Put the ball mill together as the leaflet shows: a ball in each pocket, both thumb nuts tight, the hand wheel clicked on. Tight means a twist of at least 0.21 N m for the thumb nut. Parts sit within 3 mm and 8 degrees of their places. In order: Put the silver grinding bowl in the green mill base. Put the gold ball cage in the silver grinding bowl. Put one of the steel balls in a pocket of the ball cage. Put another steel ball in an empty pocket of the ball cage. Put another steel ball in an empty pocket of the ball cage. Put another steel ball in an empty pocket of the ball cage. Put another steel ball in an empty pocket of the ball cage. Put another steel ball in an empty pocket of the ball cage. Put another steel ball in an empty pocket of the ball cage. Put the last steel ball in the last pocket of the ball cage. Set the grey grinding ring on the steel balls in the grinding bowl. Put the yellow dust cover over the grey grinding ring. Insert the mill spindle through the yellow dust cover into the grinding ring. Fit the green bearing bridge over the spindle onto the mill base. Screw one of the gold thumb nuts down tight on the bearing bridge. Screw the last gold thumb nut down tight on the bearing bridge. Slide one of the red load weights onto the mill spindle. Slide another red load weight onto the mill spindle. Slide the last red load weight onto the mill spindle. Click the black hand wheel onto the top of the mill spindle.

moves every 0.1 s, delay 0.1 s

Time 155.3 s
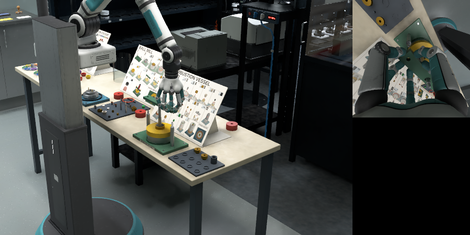C523 R497698743498600504439496579049t500468644i522492645m522524645r478523645l478491645e445554777

R499522501
R499517501
R499509501
hold
hold
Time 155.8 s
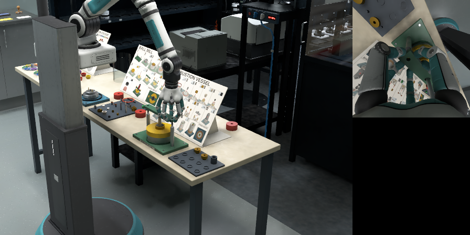C523 R497708743498600504439496579049t500468644i522492645m522524645r478523645l478491645e450561774

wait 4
R499499500
R499499499
R499500499
R499502499
R499503500
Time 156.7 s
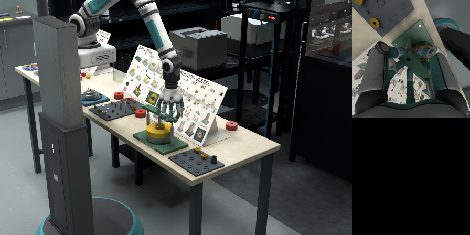C523 R497708743498600504439496579049t500468644i522492645m522524645r478523645l478491645e450561773

R499503501
R499503501
R499504501
R499504501
R499503500
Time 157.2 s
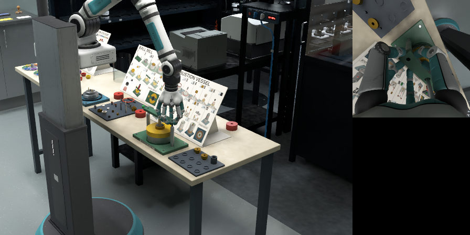C523 R497711743498600504439496579049t500468644i522492645m522524645r478523645l478491645e451563772

R499503500
R499503500
R499503501
R499503501
R499504501
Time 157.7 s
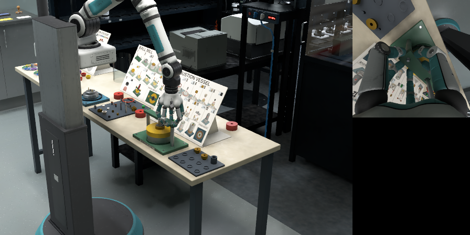C523 R497714743498600504439496579049t500468644i522492645m522524645r478523645l478491645e452565772

R499504501
R499502500
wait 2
R499499501
hold
R499499501500500500500t500504499i491500497m492497498r509496497l508499497
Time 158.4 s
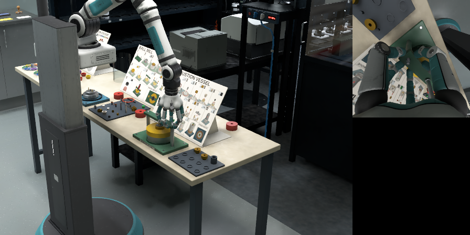C523 R497715742498600504439496579049t500468644i522492645m522525645r478523645l478491645e453566771

R498499500t500501500i499500500m499500500r500499500l501500500
Rt500499500i501500500m500501500r500501500l499500500
R499500501m500501500r500501500
Rt500499500i501499500m500501500r501502500
Rt500499500m500502500l500499500
Rt500495500i505497500m502505500r499506500l495497500
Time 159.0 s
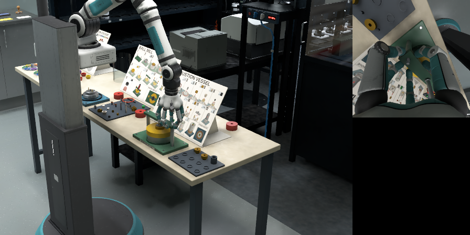C523 R497715742498600504439496579052t500466645i524492645m524525645r476524645l476492645e453566771

R499500501t500489501i515495501m504512501r497512501l485495501
Rt500488502i519494501m505515501r495515501l481494501
Ri514496501m503509501r497510501l485496501
Rt500497500m501503500r499503500
Rt500501500m499499500l497500500
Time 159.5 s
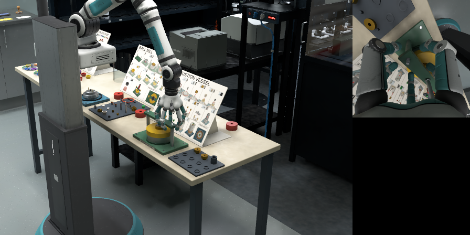C523 R497716743498600504439496579079t500453647i542486647m528539646r472538646l458486647e453567771

Rt500501500
Ri501500500
R499494500
R499487500
R499483501
R499482501
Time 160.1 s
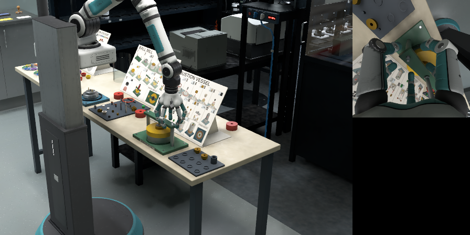C523 R497712742498600504439496579076t500454646i543486647m528538646r473537646l456486647e452565772

R500486501
hold
hold
R499499500
hold
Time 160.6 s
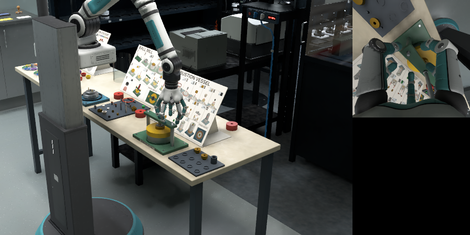C523 R497708743498600504439496579076t500454646i543486647m528538646r473537646l456486647e450562773

hold
R507494497t500501500i499501500r501499500l502501500
R516489492t500505500i495502500m497497500r503496500l505502500
R528490486499499500500t500508500i492503500m495494500r505494500l508503500
R538495481499499499500t500510500i490503500m494491500r506492500l510503500
R542502479499498499500t500510500i490503500m494491500r507491500l510503500
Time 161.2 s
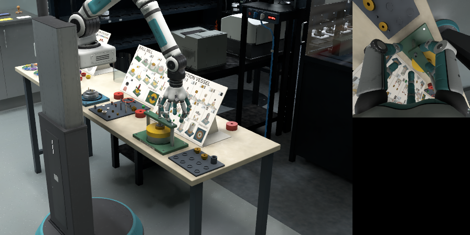C523 R504705739498600503438496579069t500459646i540487647m525535646r475534646l461487647e452563773

R542510479t500505500i495501500m495492500r502497500l505501500
R535524483498498499500t500504500i496501500m498497500r502497500l504501500
R526536488t500501500m499500500
R515543493499499499500t500505498i493502497m497497498r504494498l507502497
R507544496499499498500t500501500i499501500m500500501r500499500l501500500
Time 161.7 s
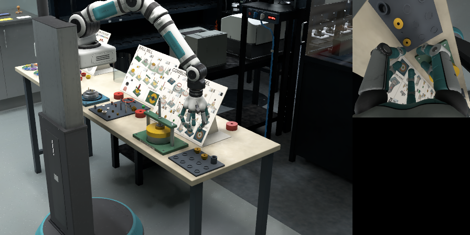C523 R525715728499600501436498577049t500468646i530490647m519526646r480527646l470490647e462583768

R502536498i499501500m500499500r500499500l501501500
R499524500499500499500t500504499i494502498m497495498r503495498l506502498
R499512501t500499501i501500501m500499501r500500501l499500501
R499503501m500500501
Rt500497501
